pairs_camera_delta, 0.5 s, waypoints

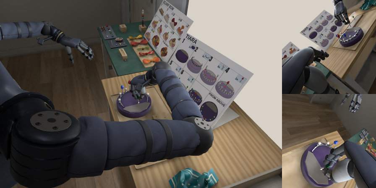R -11 13 941, 0 71 70, -73 -48 49, 5, tips 15 37 124, 24 55 125, 6 58 125, -10 42 57, -21 41 52. L -316 -181 1105, 33 76 56, -92 11 39, 96, tips 15 12 123, 21 -106 124, 4 -106 125, -13 -107 122, -28 -104 102. Base. Camera 738, 1 -75 -66

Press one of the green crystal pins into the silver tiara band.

R: position x=-87 y=-31 z=+37 rotation rx=+0.3 ry=-1.7 rz=-1.0 grip=-5 thumb thumb_x=+1 thumb_y=+8 thumb_z=-2 index index_x=-1 index_y=-3 index_z=-1 middle middle_x=+0 middle_y=-4 middle_z=-1 ring ring_x=-1 ring_y=+1 ring_z=-1 little little_x=+0 little_y=+1 little_z=-1 | L: position x=+0 y=+0 z=+0 thumb thumb_x=+0 thumb_y=+0 thumb_z=+0 | base forward=+0 left=+0 turn_left=+0.0
